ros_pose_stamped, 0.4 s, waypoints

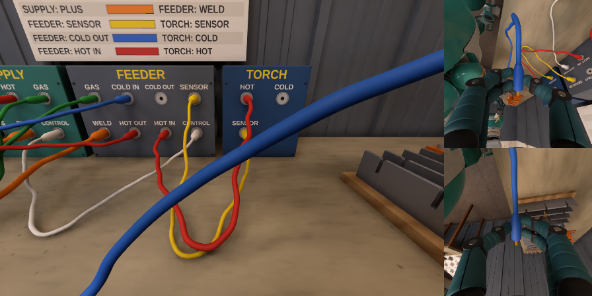R 265 -149 258, -4 -44 -90, 99 -10 1, 12, tips 0 -18 145, 12 11 146, -12 11 146. L 267 181 319, 16 -44 -88, 94 33 1, 12, tips 0 15 144, 12 -14 146, -12 -13 145. Base. Head 0 23. Camera 201 0 212, 92 0 -39, 0 -100 0
right_pose: {position: {x: 0.2647, y: -0.1488, z: 0.2581}, orientation: {x: 0.723, y: 0.652, z: -0.167, w: 0.156}}
right_gripper: {position: 0.0119}
right_thumb: {thumb_x: 0.0000, thumb_y: -0.0180, thumb_z: 0.1447}
right_index: {index_x: 0.0115, index_y: 0.0110, index_z: 0.1462}
right_middle: {middle_x: -0.0115, middle_y: 0.0110, middle_z: 0.1458}
left_pose: {position: {x: 0.2671, y: 0.1808, z: 0.3193}, orientation: {x: 0.561, y: 0.791, z: -0.136, w: 0.200}}
left_gripper: {position: 0.0118}
left_thumb: {thumb_x: 0.0000, thumb_y: 0.0153, thumb_z: 0.1438}
left_index: {index_x: 0.0115, index_y: -0.0144, index_z: 0.1458}
left_middle: {middle_x: -0.0115, middle_y: -0.0129, middle_z: 0.1454}
base: {forward: 0.0000, left: 0.0000, turn_left: 0.000}
head: {pan: 0.001, tilt: 0.398}

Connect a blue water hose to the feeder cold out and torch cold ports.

right_pose: {position: {x: 0.3368, y: -0.1505, z: 0.2867}, orientation: {x: 0.577, y: 0.796, z: -0.106, w: 0.148}}
right_gripper: {position: 0.0000}
right_thumb: {thumb_x: 0.0000, thumb_y: 0.0043, thumb_z: 0.1345}
right_index: {index_x: 0.0115, index_y: -0.0091, index_z: 0.1362}
right_middle: {middle_x: -0.0115, middle_y: -0.0052, middle_z: 0.1378}
left_pose: {position: {x: 0.3380, y: 0.1741, z: 0.3128}, orientation: {x: 0.443, y: 0.873, z: -0.086, w: 0.183}}
left_gripper: {position: 0.0000}
left_thumb: {thumb_x: 0.0000, thumb_y: -0.0142, thumb_z: 0.1273}
left_index: {index_x: 0.0115, index_y: 0.0106, index_z: 0.1328}
left_middle: {middle_x: -0.0115, middle_y: 0.0108, middle_z: 0.1329}
base: {forward: -0.0001, left: 0.0000, turn_left: 0.000}
